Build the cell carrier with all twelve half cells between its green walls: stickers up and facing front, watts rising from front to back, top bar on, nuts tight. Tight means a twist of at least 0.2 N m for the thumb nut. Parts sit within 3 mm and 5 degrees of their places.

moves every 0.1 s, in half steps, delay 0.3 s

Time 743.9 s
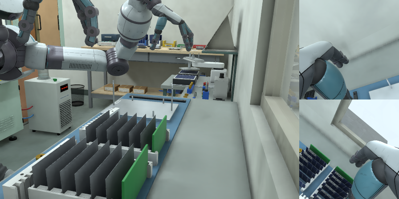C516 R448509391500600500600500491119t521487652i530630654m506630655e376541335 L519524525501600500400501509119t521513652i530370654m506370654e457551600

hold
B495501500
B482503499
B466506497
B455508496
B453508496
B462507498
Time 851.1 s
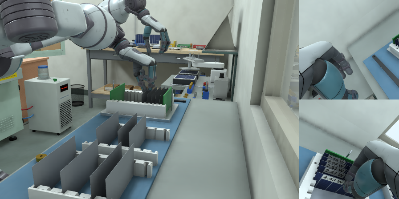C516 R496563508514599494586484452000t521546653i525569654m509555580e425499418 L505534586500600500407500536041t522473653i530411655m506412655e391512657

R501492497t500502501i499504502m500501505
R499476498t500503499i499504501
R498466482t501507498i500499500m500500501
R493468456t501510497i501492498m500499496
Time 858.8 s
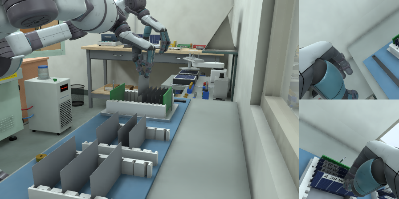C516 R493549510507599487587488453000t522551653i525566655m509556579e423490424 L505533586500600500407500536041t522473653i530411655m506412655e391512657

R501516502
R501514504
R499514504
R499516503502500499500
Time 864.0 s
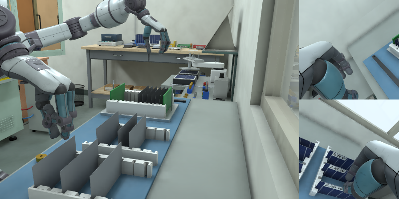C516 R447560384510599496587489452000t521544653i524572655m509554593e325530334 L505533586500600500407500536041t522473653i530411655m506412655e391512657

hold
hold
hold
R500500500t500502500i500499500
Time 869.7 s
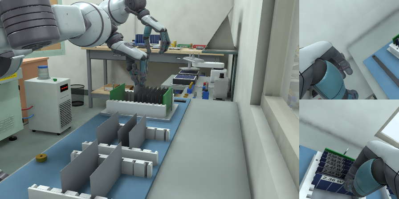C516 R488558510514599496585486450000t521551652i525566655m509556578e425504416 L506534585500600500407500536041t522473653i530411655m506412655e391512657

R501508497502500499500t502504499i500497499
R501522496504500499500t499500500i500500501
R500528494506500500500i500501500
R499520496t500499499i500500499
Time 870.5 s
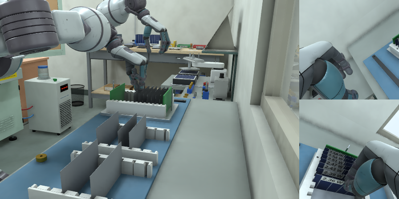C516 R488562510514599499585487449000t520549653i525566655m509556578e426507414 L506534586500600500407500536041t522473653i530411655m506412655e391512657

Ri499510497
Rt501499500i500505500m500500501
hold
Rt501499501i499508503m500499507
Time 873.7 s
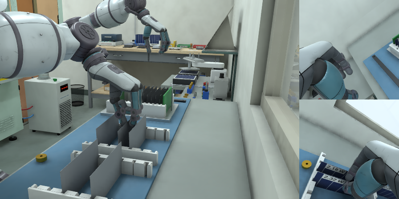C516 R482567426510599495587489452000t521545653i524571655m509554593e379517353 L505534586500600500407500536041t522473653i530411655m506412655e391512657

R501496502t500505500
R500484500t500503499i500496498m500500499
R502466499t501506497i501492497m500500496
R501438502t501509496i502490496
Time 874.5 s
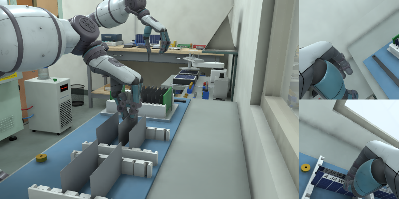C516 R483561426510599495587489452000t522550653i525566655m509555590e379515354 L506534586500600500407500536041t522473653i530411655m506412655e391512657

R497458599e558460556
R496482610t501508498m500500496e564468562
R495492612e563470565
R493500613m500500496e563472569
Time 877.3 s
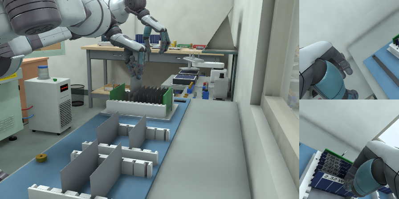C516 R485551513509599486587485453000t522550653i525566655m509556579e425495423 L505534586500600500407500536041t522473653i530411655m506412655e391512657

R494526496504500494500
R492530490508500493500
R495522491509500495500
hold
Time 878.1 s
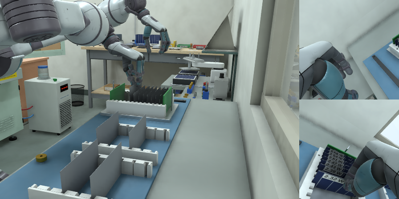C516 R485559512513599490586484452000t522550653i525566655m509556579e425500420 L506534585500600500407500536041t522473653i530411655m506412655e391512657

hold
R501500497
hold
hold
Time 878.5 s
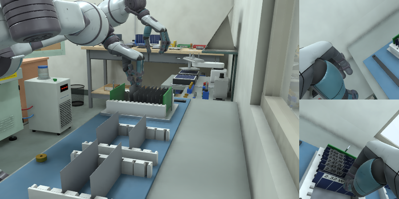C516 R485559512513599490586484452000t522550653i525566655m509556579e425500420 L505534586500600500407500536041t522473653i530411655m506412655e391512657

hold
R499512498502500499500t501504499i500496499
R499522496504500499500t499500500i500499500
R498524494504500499500t500499500i500501500
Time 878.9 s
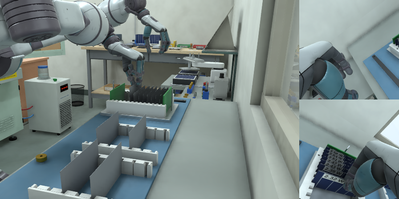C516 R485559512513599490586484452000t522550653i525566655m509556579e425500420 L505534586500600500407500536041t522473653i530411655m506412655e391512657

R501514496
R500506500t500499500i500501500
Ri500501500
Rt501495500i500505500m500500501
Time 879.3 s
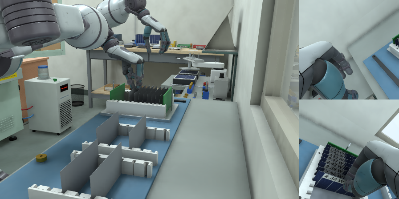C516 R485562511514599492586484452000t521549653i525567655m509556579e425502418 L506534586500600500407500536041t522473653i530411655m506412655e391512657

Ri499505500m500499506
Rt500496500i499505500m500498509
Ri499506500m500498509
Ri499506501m500500507
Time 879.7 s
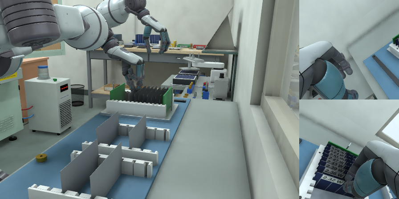C516 R485562511514599492586484452000t522546653i525569655m509556579e426502418 L505534586500600500407500536041t522473653i530411655m506412655e391512657

R499492498t500503499i500501500m499501505
R499478498t500506499i500496500m500501501
R497468484t501509498i501492498m500500496
R493470456
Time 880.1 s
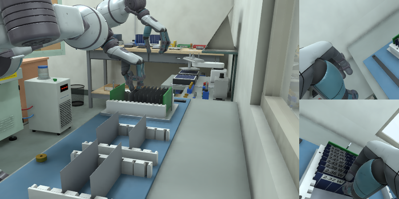C516 R484562512514599492586484452000t521543653i525571654m509554590e426502418 L505534586500600500407500536041t522473653i530411655m506412655e391512657

R492478424503500501500t499496501i499504501m500500503
R494488398i499505502
R493496386
R495500383t500498501
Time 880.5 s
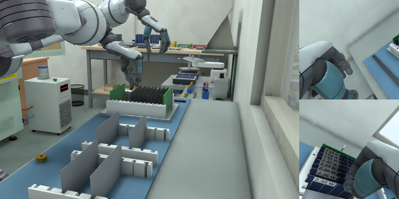C516 R484557506514599492586484452000t522549652i525567653m509554588e424500414 L506534586500600500407500536041t522473653i530411655m506412655e391512657

R493500386e442506402
R493500386501500502500e436508404
R493500386e433512407
R493502384e431516412
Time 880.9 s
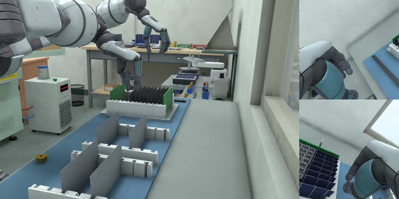C516 R482556484514599494586485452000t521545653i524572655m509554593e415501394 L506534585500600500407500536041t522473653i530411655m506412655e391512657

R493500384501500502500
R493498386
R493500386
R493500386501500502500
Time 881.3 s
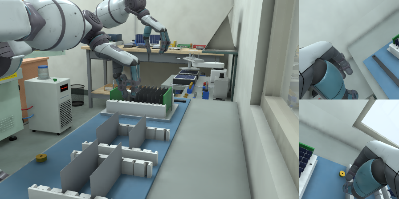C516 R481556461513599494586486452000t521545654i524572655m509554593e401503376 L506534586500600500407500536041t522473653i530411655m506412655e391512657

R493500384e417522434
R493498384e418518442
R493498386
R493500386501500502500
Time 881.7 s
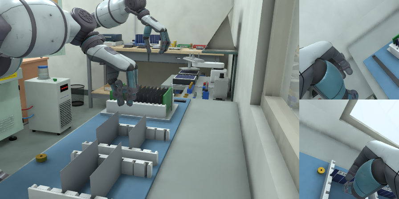C516 R479556438512599495587487452000t521545654i524572655m509554593e386509360 L505534586500600500407500536041t522473653i530411655m506412655e391512657

R493502384
R493502384e425524463
R493500384e424522465
R493498386500500500500e431520472
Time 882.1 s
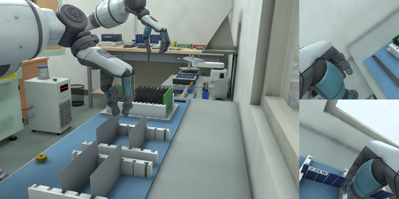C516 R478556415511599496587488452000t521545654i524572655m509554593e370513349 L505534586500600500407500536041t522473653i530411655m506412655e391512657

R493502386
R494508388501500502500
R495526402
R497544431
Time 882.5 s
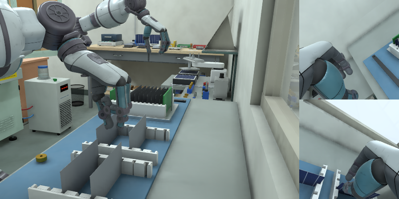C516 R476556392510599496587489452000t521545654i524572655m509554593e354518341 L505534586500600500407500536041t522473653i530411655m506412655e391512657

R497552461
R499542485
R499528498
hold
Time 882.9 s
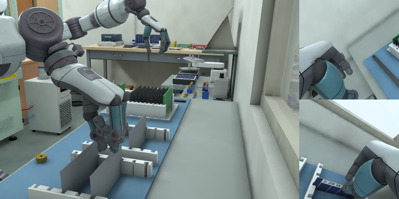C516 R475562374509600496587490452000t521545654i524572655m509554593e344524338 L505534585500600500407500536041t522473653i530411655m506412655e391512657

hold
hold
hold
hold
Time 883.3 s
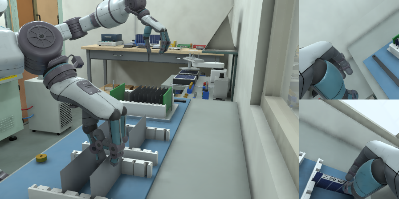C516 R475567373509599496587490452000t521545654i524572655m509554593e343526337 L505534586500600500407500536041t522473653i530411655m506412655e391512657

hold
R501500502
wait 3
R501500502t500505500i500496500
R501500504t500506500i500494500
Rt500506500i501494500
R501498502t501504499i501496499
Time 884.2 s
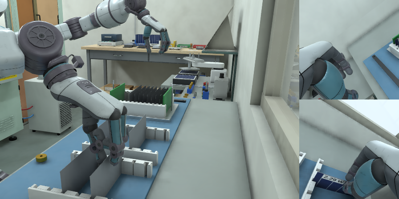C516 R475567374509599496587490452000t521545654i524572655m509554593e343526337 L506534586500600500407500536041t522473653i530411655m506412655e391512657

R500484500t501507497i501493497m500500497
R500464500t501510496i501490496m500499496e503484503
R501432502m500500496e506474504
R501408508m500500496
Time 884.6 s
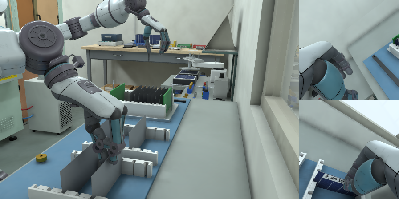C516 R475567374509599496587490452000t521549654i525567656m509554593e343526337 L506534586500600500407500536041t522473653i530411655m506412655e391512657

R501402532m500500496
R502412559m500500496
R502438589
R502462607m500500496e564478524
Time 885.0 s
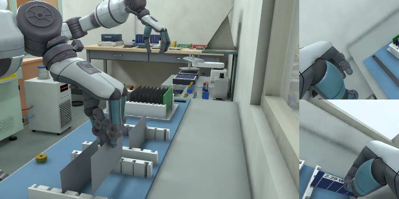C516 R475555375510599496587490452000t521551653i525566655m509554588e344522338 L505534586500600500407500536041t522473653i530411655m506412655e391512657

R501486616e566484525
R502496618m500500496e568478529
R500500619e570472535
R500500619m500501498e571470539
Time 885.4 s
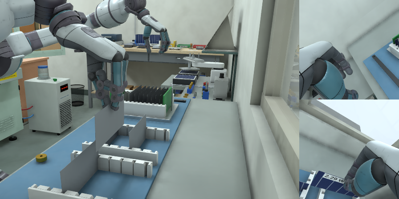C516 R475542390510599496587490452000t521551653i525566655m509554583e353516341 L505534586500600500407500536041t522473653i530411655m506412655e391512657

R500502619e572472542
R502500618e574468548
R500500619e576472552
R500498619e575470556
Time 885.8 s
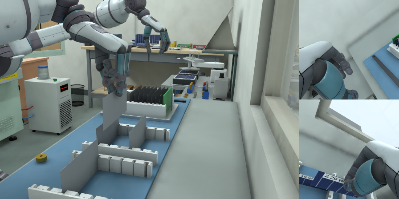C516 R475541414510599496587490452000t521551653i525566655m509555579e367512348 L505534586500600500407500536041t522473653i530411655m506412655e391512657

R500500619e578472564
R502500618e575470567
R500502619e575472573
R500500619e570468579
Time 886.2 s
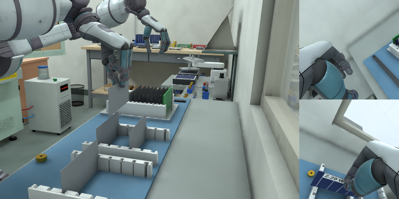C516 R475541438510599496587490452000t521551653i525566655m509555579e382506358 L505534586500600500407500536041t522473653i530411655m506412655e391512657

R500498619e564458585
R500500619e561462589
R502502618e562474592
R503506618e562482597
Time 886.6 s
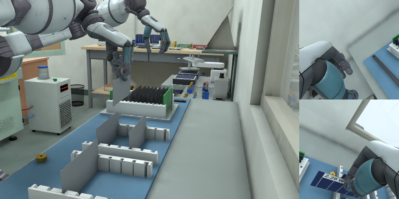C516 R476541462510599496587490452000t521551653i525566655m509555579e397500373 L506534586500600500407500536041t522473653i530411655m506412655e391512657

R510512617498498501500e560486604
R515518615494498502500e558490611
R522526609492500503500e554494617
R523530600490500501500
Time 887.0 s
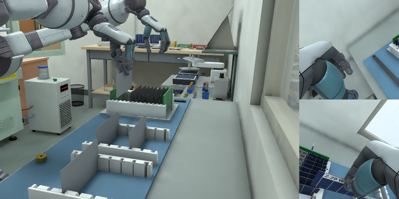C516 R476541485509599496587490452000t521551653i525566655m509555579e410493392 L505533586500600500407500536041t522473653i530411655m506412655e391512657

R519526578492500501500
R514518552
R509508525498500501500
hold
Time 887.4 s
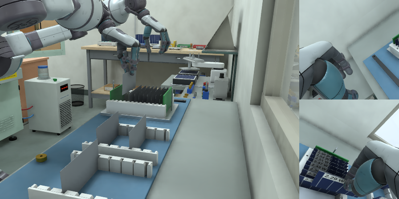C516 R480546507507599490587489453000t521551653i525566655m509555579e421492415 L506534586500600500407500536041t522473653i530411655m506412655e391512657

hold
R499500498
hold
R500504500499500498500
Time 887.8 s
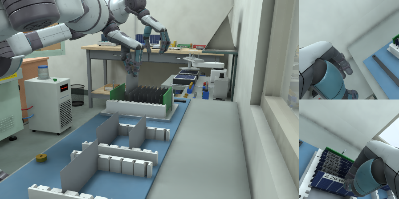C516 R482549514506599487587488453000t521551653i525566655m509555579e424492423 L506534586500600500407500536041t522473653i530411655m506412655e391512657

R500512500499500496500
R500516500497500497500
R501518502
R501514504
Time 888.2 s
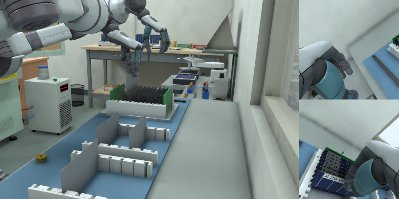C516 R482549514507599488587488453000t521551653i525566655m509555579e424492423 L505534586500600500407500536041t522473653i530411655m506412655e391512657

R499514504
R499514503
R498518501501500497500
R497522497505500496500
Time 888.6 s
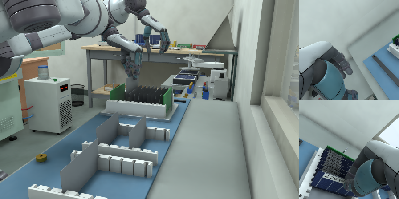C516 R482552514508599486587486453000t521551653i525566655m509555579e424494424 L505534586500600500407500536041t522473653i530411655m506412655e391512657

R493530492508500493500
R495526491509500495500
R496516495505500496500
hold
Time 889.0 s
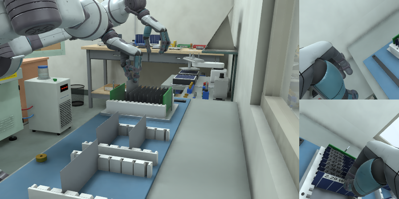C516 R482555515510599487587485453000t521551653i525566655m509555579e425495423 L505534586500600500407500536041t522473653i530411655m506412655e391512657

hold
hold
R499510496504500499500t501506498i501493498
R498520494506500498500t500502499i500498499
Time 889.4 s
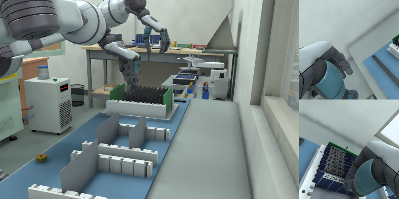C516 R481559514513599491587484452000t521551653i525566655m509555579e425498420 L506534585500600500407500536041t522473653i530411655m506412655e391512657

R500522494t500499500i500501500
R501514497503500501500
Rt500499500i500501500
hold
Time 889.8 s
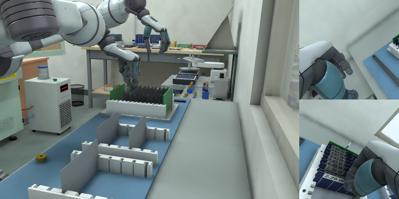C516 R481561513514599493586485452000t521550653i525567655m509555579e425499419 L505534586500600500407500536041t522473653i530411655m506412655e391512657

Rt500497500i499503500
Rt500495500i499505500m500500502
Rm500500505
Ri499505500m500497507
